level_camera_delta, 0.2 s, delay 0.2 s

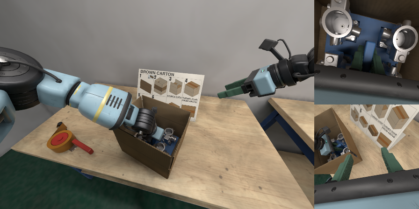R 250 215 319, -50 71 49, 71 1 71, 64. L -10 476 296, 17 94 31, 87 0 -50, 16. Base. Head 0 41. Camera 1330, 0 66 75, 100 0 0

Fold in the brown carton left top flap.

R500498499500500500442 L500503501500500500516 B500500500
